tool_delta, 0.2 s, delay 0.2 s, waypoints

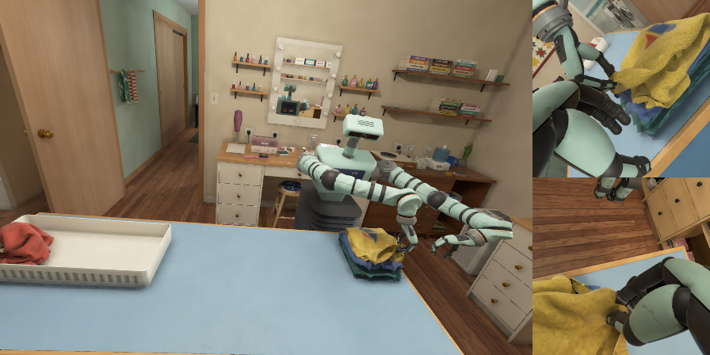R 599 578 758, -19 94 29, 51 34 -79, 0, tips 13 39 101, 18 47 105, 4 45 104. L 751 575 734, -24 97 2, 97 24 -8, 36, tips 13 -15 104, 18 -64 105, 3 -64 106. Base. Camera 1514, 5 41 91, 99 -11 0

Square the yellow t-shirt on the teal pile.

R490469491492500500500t505529480i498475486m500489494 L493482497497499498499t500501500i500499500m500498500 B500501500
